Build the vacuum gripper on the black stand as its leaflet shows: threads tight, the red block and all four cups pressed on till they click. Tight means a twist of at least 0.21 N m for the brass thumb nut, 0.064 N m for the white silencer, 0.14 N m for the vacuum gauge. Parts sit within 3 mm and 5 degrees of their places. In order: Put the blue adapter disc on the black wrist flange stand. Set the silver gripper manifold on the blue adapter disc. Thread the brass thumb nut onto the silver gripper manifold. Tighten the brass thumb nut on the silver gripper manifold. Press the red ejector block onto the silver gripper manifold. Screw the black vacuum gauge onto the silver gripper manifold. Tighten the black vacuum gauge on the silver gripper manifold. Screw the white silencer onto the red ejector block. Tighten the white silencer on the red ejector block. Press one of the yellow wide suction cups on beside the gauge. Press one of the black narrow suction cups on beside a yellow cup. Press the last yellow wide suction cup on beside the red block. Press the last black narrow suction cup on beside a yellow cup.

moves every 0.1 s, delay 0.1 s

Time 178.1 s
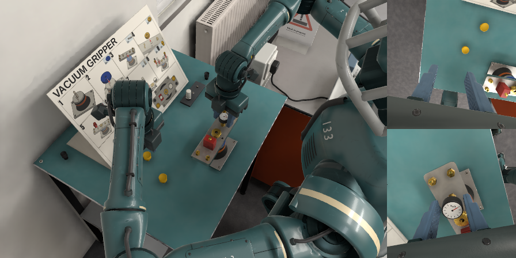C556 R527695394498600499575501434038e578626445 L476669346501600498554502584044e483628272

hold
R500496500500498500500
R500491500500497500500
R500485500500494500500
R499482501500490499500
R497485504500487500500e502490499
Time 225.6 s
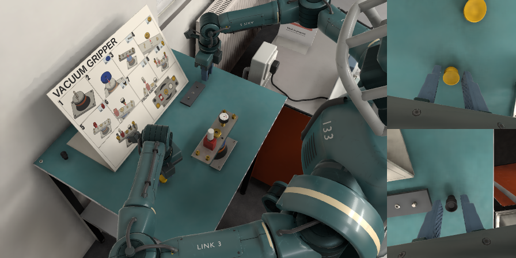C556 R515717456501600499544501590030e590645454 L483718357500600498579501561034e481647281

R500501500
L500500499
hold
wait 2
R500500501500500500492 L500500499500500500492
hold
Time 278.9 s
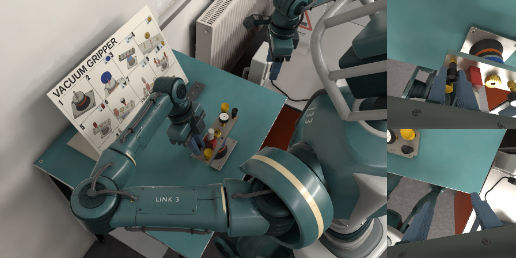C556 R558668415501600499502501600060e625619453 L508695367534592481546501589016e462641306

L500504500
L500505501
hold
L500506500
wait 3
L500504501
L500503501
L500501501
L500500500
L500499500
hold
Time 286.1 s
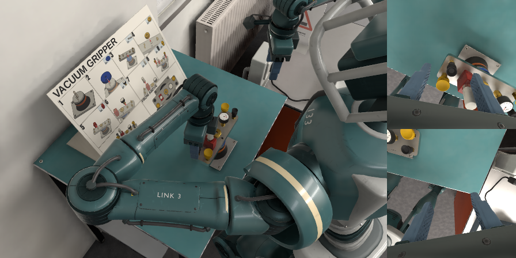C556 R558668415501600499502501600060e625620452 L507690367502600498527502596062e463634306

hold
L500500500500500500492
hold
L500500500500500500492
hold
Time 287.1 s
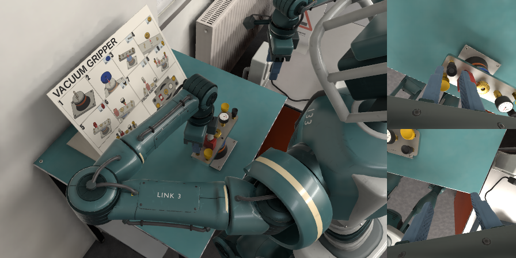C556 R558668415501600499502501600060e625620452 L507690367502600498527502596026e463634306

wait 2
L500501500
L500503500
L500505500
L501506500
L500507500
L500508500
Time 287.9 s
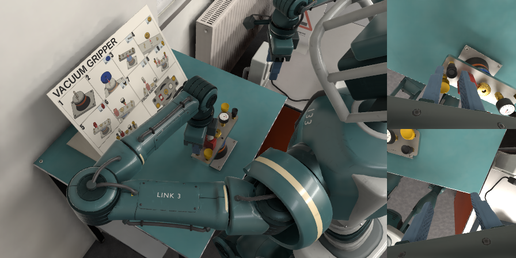C556 R558668415502600499502501600060e625620452 L507692367502600498527502596026e462635307

L500508500
L500508499
L500505500
L500503500
hold
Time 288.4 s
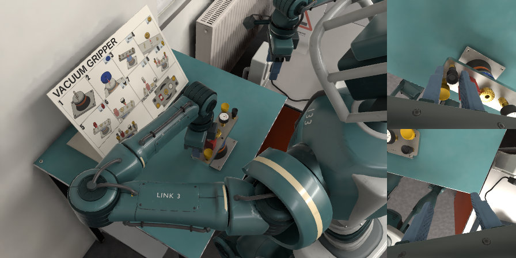C556 R558668415501600499502501600060e625620452 L507695367502600498527502596026e462637307

hold
hold
L500500500500500500492
hold
hold
L500500500500500500492
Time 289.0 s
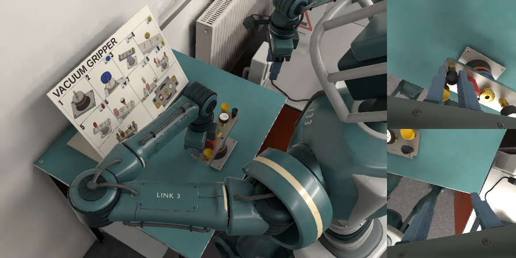C556 R558668415501600499502501600060e625620452 L507696367502600498527502596018e462637307

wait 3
L500500500500500500493
hold
hold
L500499500
L499498500
L499496500
L500495500
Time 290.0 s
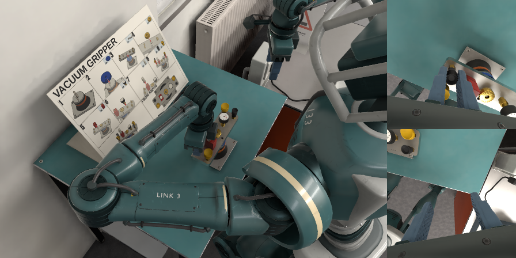C556 R558668415501600499502501600060e625620452 L507695367502600498527502596016e462636306

L500495500
L500496500
L500497500
L500498501
hold
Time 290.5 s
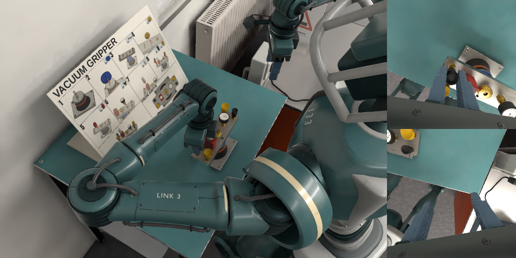C556 R558668415501600499502501600060e625620452 L507693367502600498527502596016e462635307

hold
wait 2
L500501500
L500502499
L500503499
L500503500
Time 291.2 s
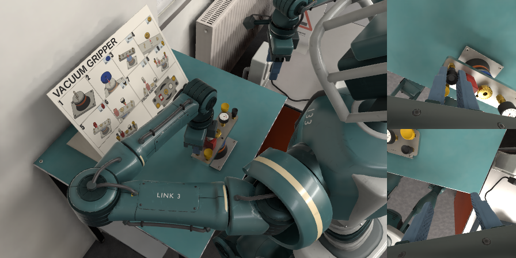C556 R558668415501600499502501600060e625620452 L507693367502600498527502596016e462636306

L500503500
L500503500
hold
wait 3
L500501500
L500502500
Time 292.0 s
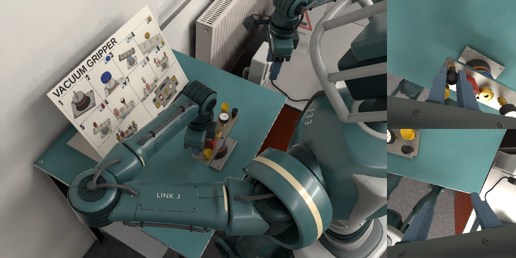C556 R558668415501600499502501600060e625620452 L507695367502600498527502596016e462636307

L500503500
L499504500
L499504500
L499504500
L499504500
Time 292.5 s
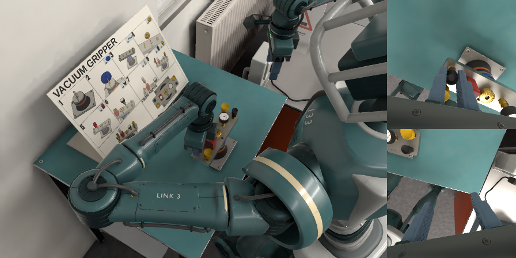C556 R558667415501600499502501600060e625620452 L507696367502600498527502596016e462637307

L499505500
L499507500
hold
L499508500
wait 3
L499507500
L499506500
L499505500
L500504500
L500502500
L500501500
L500500500
L500499500
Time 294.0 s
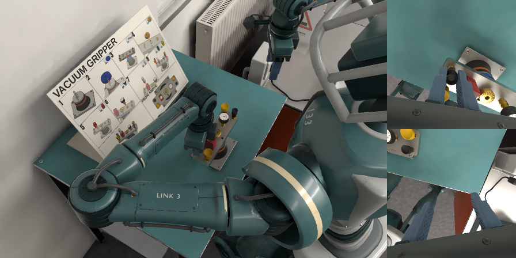C556 R558667415502600499502501600060e625620452 L507696367502600498527501596016e462637307

hold
L500498500
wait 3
L500499500
L500500500
hold
L500501500
L500501500500500500515
L500501500500500500510
hold
hold
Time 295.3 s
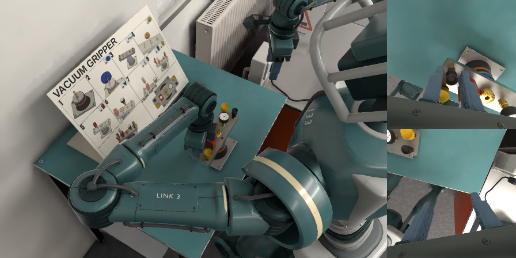C556 R558668415502600499502501600060e625620452 L507696367502600498527501596026e462637307

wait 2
L500498500
L500495500
L500491500
L500487500
L500485500
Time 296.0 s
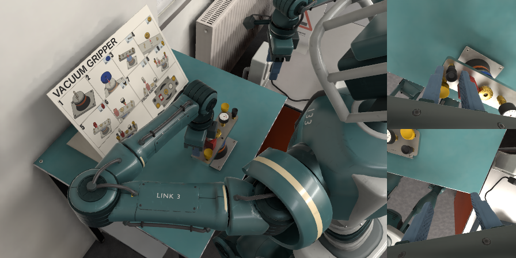C556 R558668415502600499502501600060e625620452 L507692367502600498527501596026e462636306

L499483500e501489499
L497482499
L495480499
L493479500
L491478502500500500540
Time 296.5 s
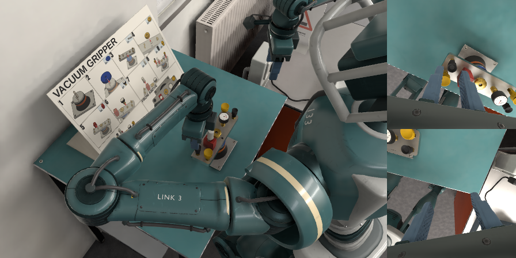C556 R558668415502600499502501600060e625620452 L504681367502600498527501596026e463631305

L488478504500500500540
L487479505500500500540
L486482506500500500540
L487485507500500500534
L488487508
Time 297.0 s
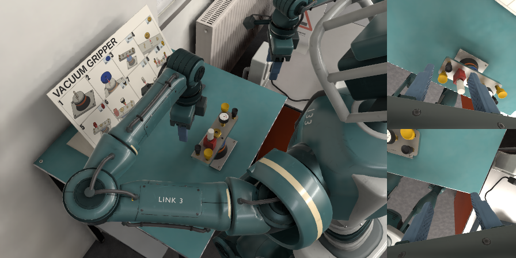C556 R558668415501600499502501600060e625620452 L497671370502600498527501596068e463628304

L489488508
L488488507
L489488507
L490489506
L491490506
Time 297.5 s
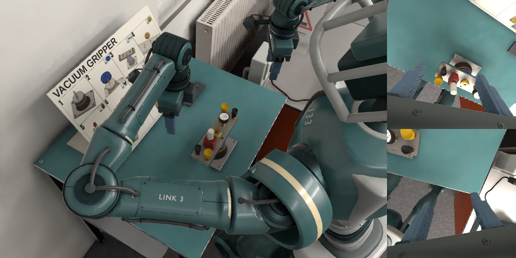C556 R558668415501600499502501600060e625620452 L492665374502600498527501596080e464626305

L493492505e502493504
L496495503
L499498501
hold
hold
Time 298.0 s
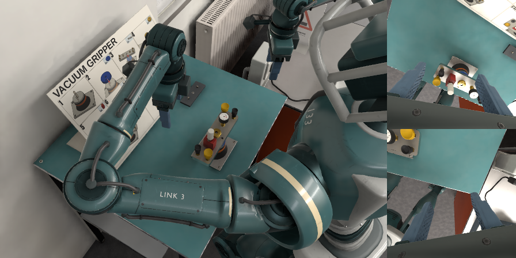C556 R558668415502600499502501600060e625620452 L490663375502600498527501596080e464624306

hold
hold
hold
hold
hold
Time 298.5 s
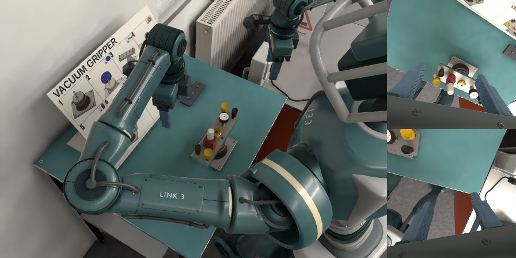C556 R558668415501600499502501600060e625620452 L490663375502600498527501596080e464624306

hold
hold
hold
hold
hold
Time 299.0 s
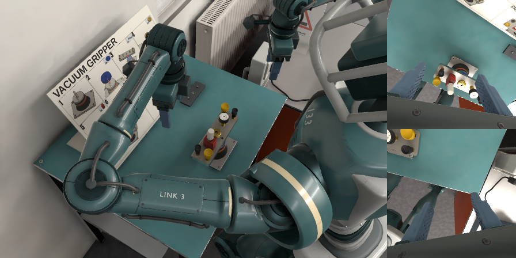C556 R558668415501600499502501600060e625620452 L490663375502600498527501596080e464624306

done
